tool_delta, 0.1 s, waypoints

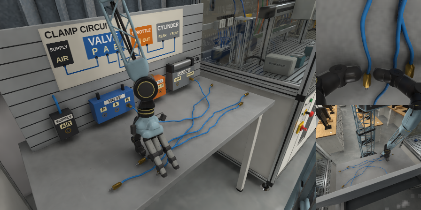R -75 544 535, -6 98 -20, 69 -10 -72, 17, tips 0 -23 157, 30 121 160, 0 18 159, -30 123 159. Base. Camera 555, -3 51 86, 100 6 0

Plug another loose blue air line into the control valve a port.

R500498508501500501494t500504498i500501499m500495498r500499500 B500500500
